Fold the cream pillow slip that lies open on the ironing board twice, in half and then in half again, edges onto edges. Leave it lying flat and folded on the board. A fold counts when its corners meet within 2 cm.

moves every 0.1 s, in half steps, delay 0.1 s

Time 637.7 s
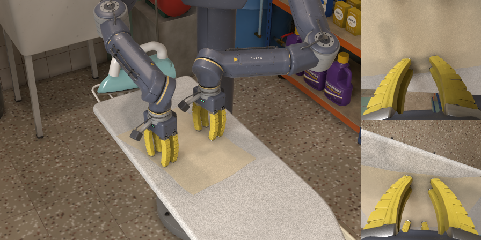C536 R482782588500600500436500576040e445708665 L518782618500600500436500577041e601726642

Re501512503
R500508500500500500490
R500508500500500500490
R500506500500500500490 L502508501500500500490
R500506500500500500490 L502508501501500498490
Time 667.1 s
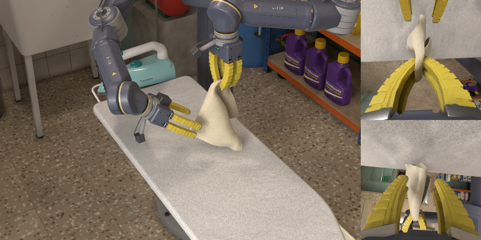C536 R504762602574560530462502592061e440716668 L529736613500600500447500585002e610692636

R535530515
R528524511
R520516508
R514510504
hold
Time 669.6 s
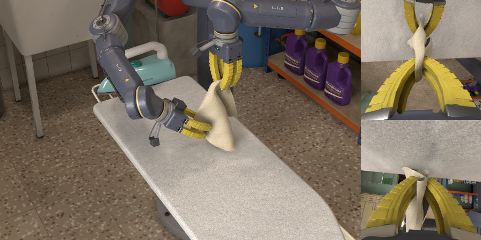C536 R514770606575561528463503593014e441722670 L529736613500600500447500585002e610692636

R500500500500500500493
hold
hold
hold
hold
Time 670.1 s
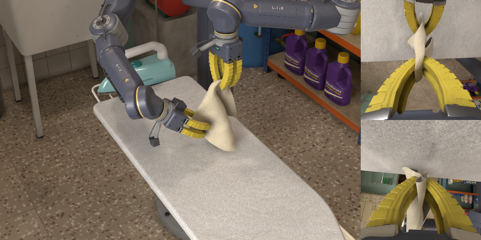C536 R514770606575561528463503593005e441722670 L529736613500600500447500585002e610692636

hold
hold
hold
hold
hold
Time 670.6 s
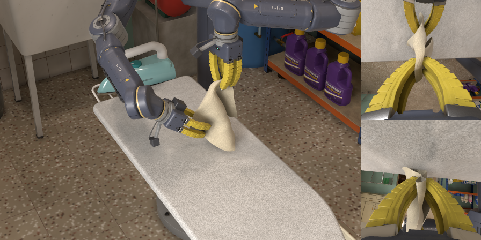C536 R514770606575561528463503593005e441722670 L529736613500600500447500585002e610692636

hold
hold
hold
hold
hold
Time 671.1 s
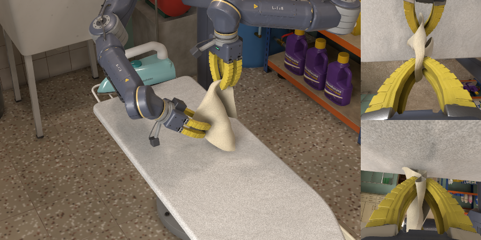C536 R514770606575561528463503593005e441722670 L529736613500600500447500585002e610692636

hold
hold
hold
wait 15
R493496495498498506500
R485490489495498513500
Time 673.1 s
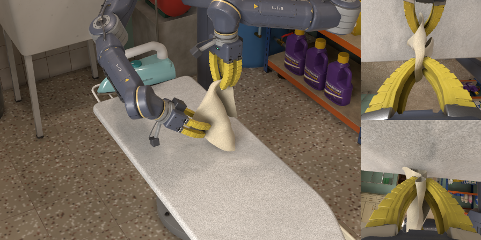C536 R514770606574561528463503593005e441722670 L529736613500600500447500585002e610692636

R476484484492496520500
R469482481489494526500
R466478477489494528500
R468480478489494526500
R480488485493496517500
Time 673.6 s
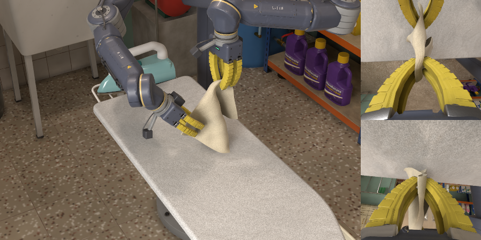C536 R506765601558577525458503591005e441709666 L529736613500600500447500585002e610692636

R495496496
hold
hold
R500500500
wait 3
R488488493495498511500
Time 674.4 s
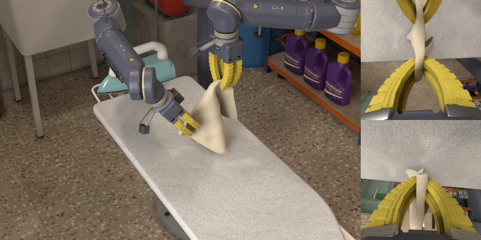C536 R505764600554581524457502590005e441708666 L529736613500600500447500585002e610692636

R476476484490496524500
R473466480487496527500
R476468484487496525500
R485480489493496517500
hold
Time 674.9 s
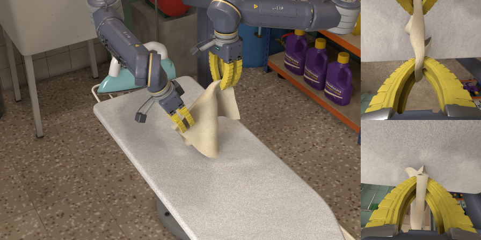C536 R499757596537591517454502589005e441697664 L529736613500600500447500585002e610692636

hold
hold
hold
hold
hold
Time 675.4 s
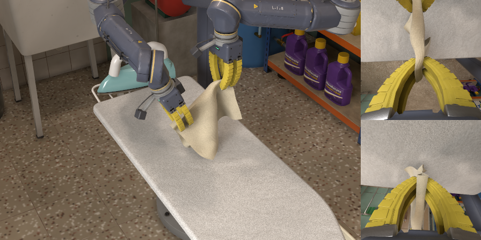C536 R499757596536592517453502588005e442697664 L529736613500600500447500585002e610692636

hold
hold
hold
hold
hold
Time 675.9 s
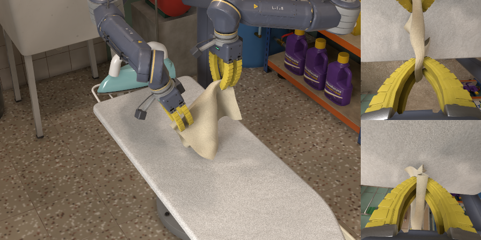C536 R499757596536592517453502588005e442697664 L529736613500600500447500585002e610692636

R496490498498500506500
R492478494493498512500
R487468490490496518500
R485464489489496521500e506464496
R488460488489496521500
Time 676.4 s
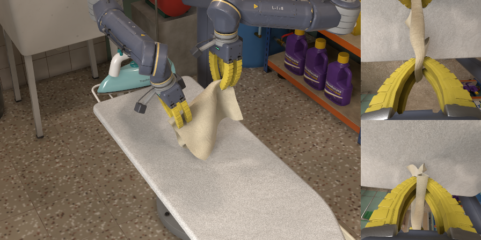C536 R497752594526596513451502587005e442690663 L529736613500600500447500585002e610692636

R487460490491496522500
R489458491492496520500
R490458492490496518500
R492462492491498516500
R493470495492498514500
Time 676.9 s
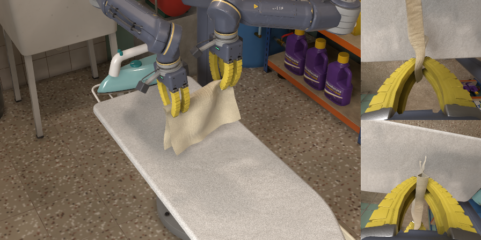C536 R494741591507600504448501585005e444679663 L529736613500600500447500585002e610692636

R495476496495498511500
R497484497497498507500
R499492497
R500498500499500502500
hold
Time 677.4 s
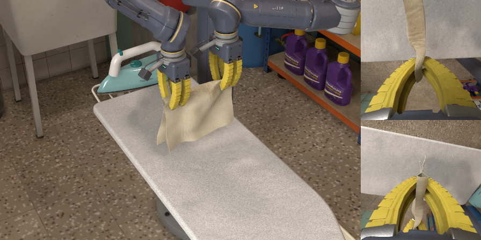C536 R493736591500600500447500585005e445675663 L529736613500600500447500585002e610692636

hold
hold
hold
hold
hold
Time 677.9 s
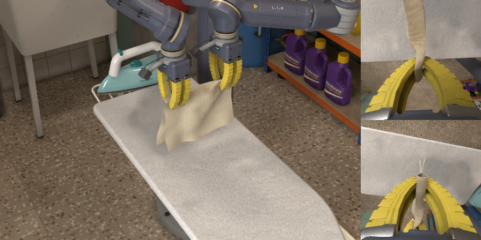C536 R493736591500600500447500585005e445675663 L529736613500600500447500585002e610692636

hold
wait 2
R489514515495500496500 L491514516496500498500
R481528531492500494500 L480528533492500494500
R469540548490500494500 L470542546490500494500
R468548556490500494500 L468550552490500494500
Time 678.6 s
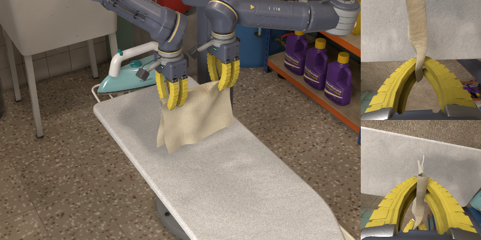C536 R491739594502600497447504585005e437677665 L527739617502600497447504585002e609693636

R466556557490500492500 L466554557492500494500e462528497
R464558556492500492500e420554541 L463556558492500494500e460532498
R466558557495500496500e429552540 L466558555493500495500e460534498
R466556555497500497500 L466556555
R466558555497500497500 L466558555496500498500
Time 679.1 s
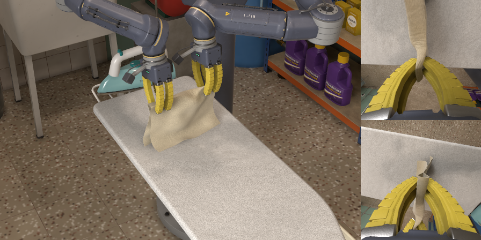C536 R480755611507599487448515584005e410693677 L516755633508599488447515584002e597703635

R466560555496500498500 L466560555496500498500
R466562555498500499500 L466560555e456544508
R468560552501500498500 L468560552498500499500e457548510
R469554548 L471554549e460544512
R473546543 L475544544
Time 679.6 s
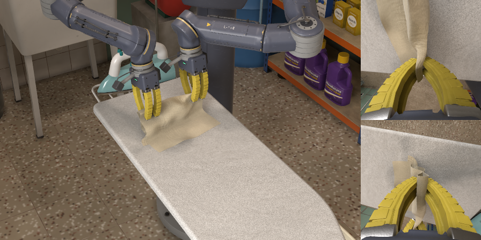C536 R472770624509598485448517584005e400701686 L508770646509598485448517583002e587712636

R479532535 L479532535
R484520528 L482520527
R491510516 L491510516
R498504506
hold
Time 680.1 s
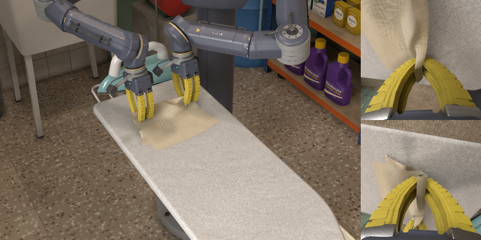C536 R467778633509598485448517584005e393706693 L503778655509598485448518583002e579717638

hold
R497508503507500505500
R494514508512500507500
R494512508516500509500
R493508506513500510527
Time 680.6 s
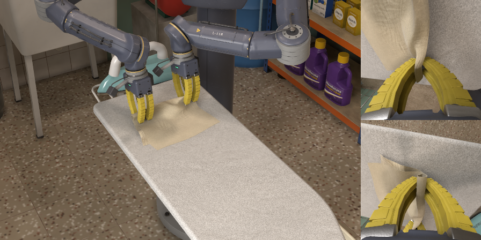C536 R466780634506599492447510584005e396705690 L503778655509598485448517583002e580717638

R497504503508500506500
R499502502
hold
hold
hold
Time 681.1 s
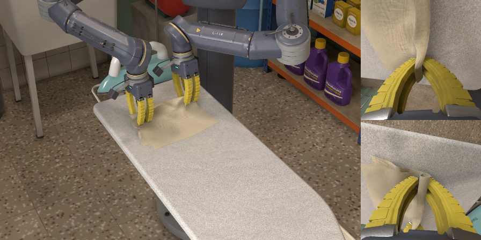C536 R465781635502600497447504585019e398704689 L503778655509598485448517583002e580717638

hold
hold
R499500502
R491500505501500503500
R484502506
R490500504
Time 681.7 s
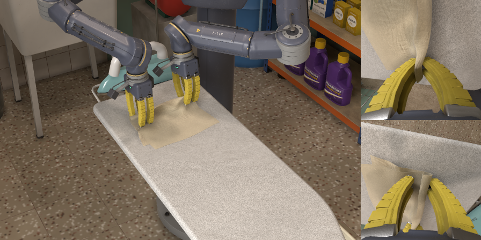C536 R464781635501600497447503585033e397703689 L503778655509598485448517583002e580717638

hold
R500500500
hold
hold
R500506500
R500510500502500501490
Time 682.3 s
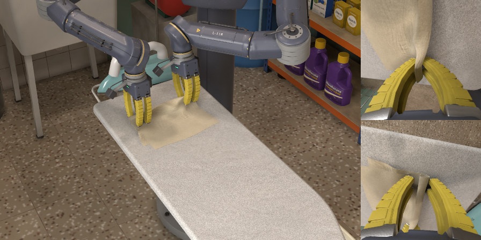C536 R463781636501600497447503585033e396704690 L503778655509598485448517583002e580717638

R498508504502504501500 L498500499500504500500
R495504507502508501482 L498500499500508500500
R492504508502508501500 L499500502500508500500
R494504508500508500490 L499500502500508500500
R494502508500508500492 L499500502500508500500
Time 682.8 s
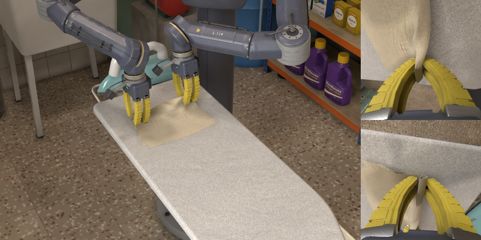C536 R462782637501600498451502587014e396704691 L503778655508598485452517586002e580718638

R492502508500508500494 L499500502500508500500
R495502507500508500495 L500500500500508500500
R495500507500508500500 L500500500500506500500
L500500500500504500500
hold
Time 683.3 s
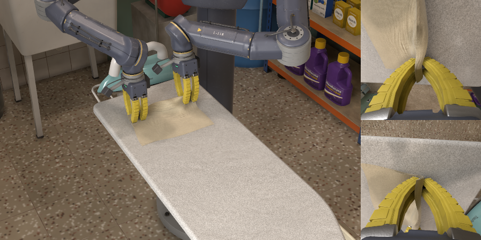C536 R461782639501600498458502591002e394705692 L502778655507598484458517589002e580719638

hold
R504486491502500501500 L504492491507500503500
R508468480 L508482480515500506500e534508501
R516452468506498502500 L515472469520498508500e549508501
R516444461511498505500 L515464465527498513500
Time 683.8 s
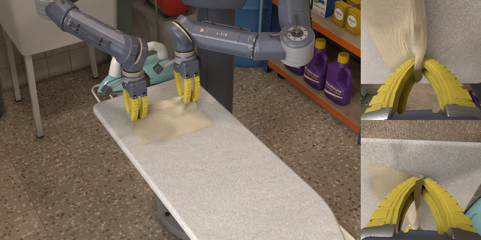C536 R461779636500600498458502591002e395703690 L503776653505599489458512590002e584719638

R518444456520498508500 L518456458532500516500
R519448454531498515500 L520456456536500517500
R521464455538498518500 L518468458540498519500
R519482458538498518500 L518484462538498518500
R513494475523500512500 L510494476523498512500
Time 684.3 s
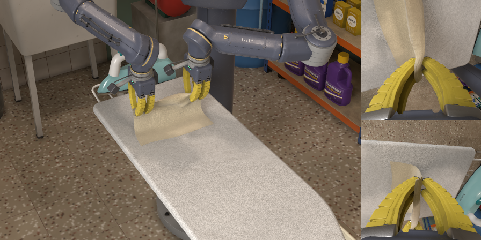C536 R466766625490597521457477587002e415689674 L508766642490597521458477588002e599720639

hold
hold
hold
hold
hold
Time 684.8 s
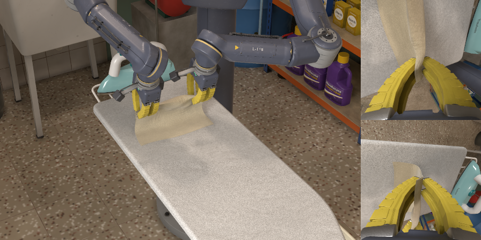C536 R468765622485594531459466584002e425687669 L509765639485594531459466584002e602722640

hold
R501500498
R502504496502500501500 L501504498502500501500
R503512493504498502500 L503514493506500502500
R505522487507498505500 L505522489507500503500e504528510
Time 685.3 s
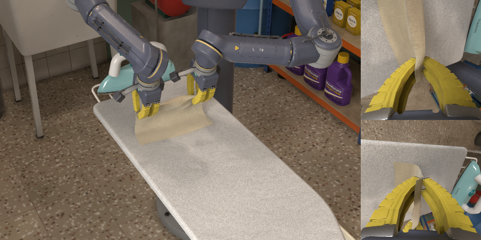C536 R468766621485594532459465584002e427687668 L510766639484593532459464584002e602723641

R507530483508500506500 L506530485508498506500
R507536483509500504500 L506536485508498506500
R505538487506498502500 L505538487
R504536491 L503538493502500501500
R502532494 L502532496
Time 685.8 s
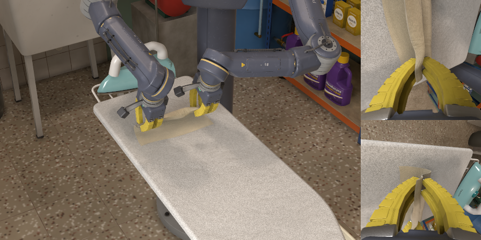C536 R470776617481591538459458581001e438694664 L511776636481591538459458581002e602731644

R501522498 L501522498
hold
R500502500 L500502500
hold
R500500500
hold
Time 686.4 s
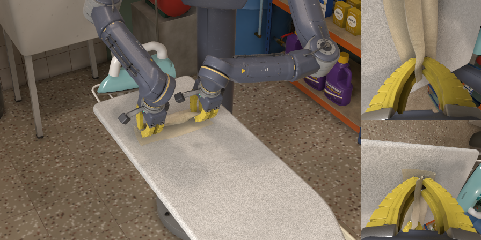C536 R470778617481591537459458581001e439696664 L511779635481591537459458581002e602733645

R500500500502500501520 L500500500500500500520
R500500500
hold
hold
hold
hold
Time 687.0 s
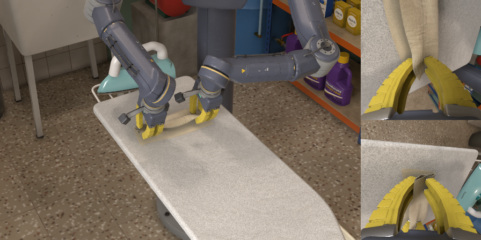C536 R470778617481591538459458581022e440696664 L511779635481591537459458581021e602733645

R503500493493500497507 L503500493494500498507
R509500478482500490500e469510511 L508500480482500490500
R514500467473500487504 L514498467473500487504
R517496459469500485500 L517494459469500485500
R518482462468500484508 L519482460469500485508
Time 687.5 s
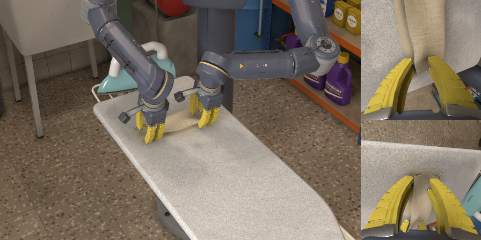C536 R472779613486595527457470585036e435697666 L513778631486595527457470585037e602730644

R514462471468500484500 L514462471469500485500e494458482
R506440485471500486514 L506440485471500486514e491444479
R500422500480500490500 L499422502480500490500e488430476
R492414514490500494515 L493414517490500494515e488424478
R486416529 L487416531e484426480
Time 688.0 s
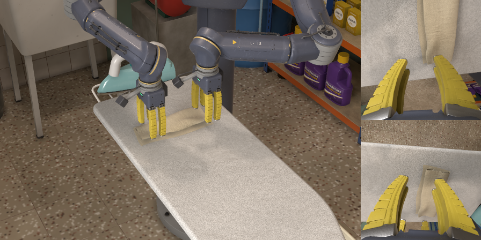C536 R474763607499600500455500589064e418690672 L515763626499600500455499589064e600712637

R484428534 L483428536
R488448530 L486448529
R492470520 L492470518
R496488509 L497488507
L499496502
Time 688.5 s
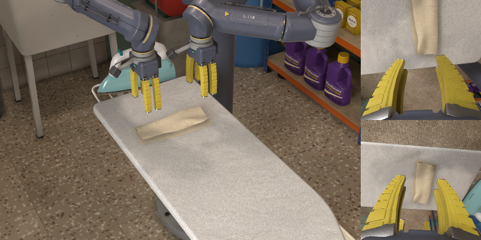C536 R471749614500600499455501589071e411682676 L512749633500600499455501589071e598701635

hold
hold
L498550504500500500472
L495600507500500500460e498586516
L496620509500500500460e496606524
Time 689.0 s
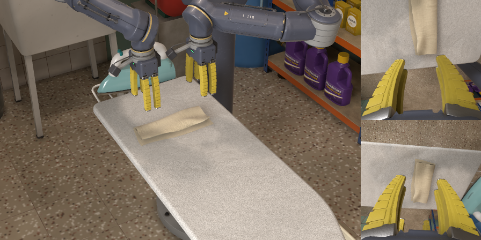C536 R471749614500600500455500589071e411682676 L512752633500600500455500589071e598704635

L495608511500500500460e498594525
L497566507500500500460
L499522502499500502460
L500502500499500502467
hold
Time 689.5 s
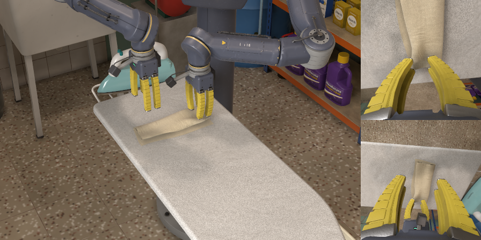C536 R471749614500600500455500589071e411682676 L511774635500600500455500589019e597722640

hold
L500502500
L500522500
L500540500
L500540500
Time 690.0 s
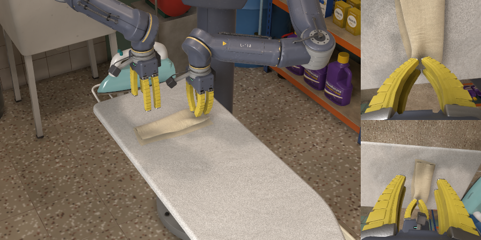C536 R471749614500600500455500589071e411682676 L511776635500600500455500589004e597724641

L500526500
L503512499
L503504497
L507502494
L508502492
